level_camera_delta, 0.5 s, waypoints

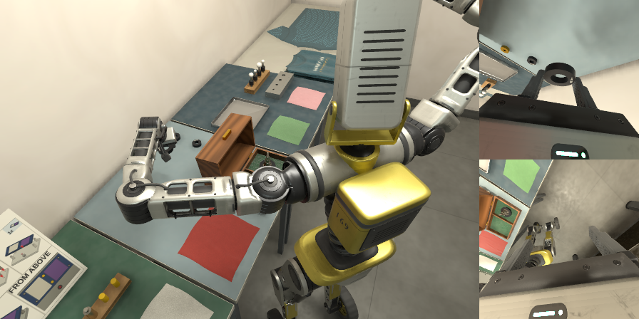R 410 442 882, 0 100 0, 93 0 37, 110. L -327 733 768, -10 87 49, -98 0 -21, 56. Base. Camera 910, -5 73 68, 100 6 0

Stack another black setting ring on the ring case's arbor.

R500500500 L570425497500493500490 B500500500
